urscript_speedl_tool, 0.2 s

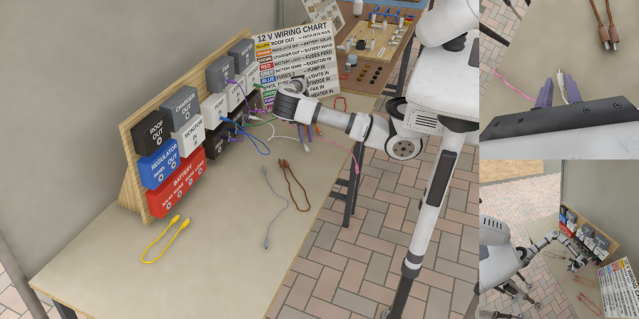R 222 1006 1419, 11 86 -49, -97 0 -22, 24. Base. Camera 1051, -3 61 79, 100 4 0

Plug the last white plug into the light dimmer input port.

speedl(in_tool([-0.008, -0.004, 0.020, -0.03, 0.00, 0.06]), a=5)
rq_move(199)
set_base([0.000, 0.000, 0.00])
